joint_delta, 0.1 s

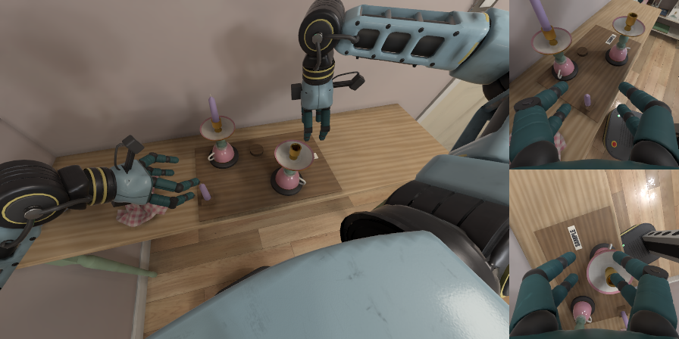R joints -35 109 45 121 -76 100 74, 370 -339 229, -10 -16 -98, -85 53 0, 50, tips 18 -33 131, 19 33 131, -19 33 131, -19 -33 131. L joints 39 45 -40 133 -105 69 -94, 391 12 209, 19 -73 -65, -96 -29 4, 69, tips 19 42 131, 19 -44 131, -19 -44 131, -19 43 131. Torso joints 679. Camera 116 -34 567, 50 -26 -83, -46 -89 0

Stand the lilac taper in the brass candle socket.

R512471473504422543354500i500500500m500500500r500500500 L458481432483354460537481t500489500i500511500m500511500r500489500
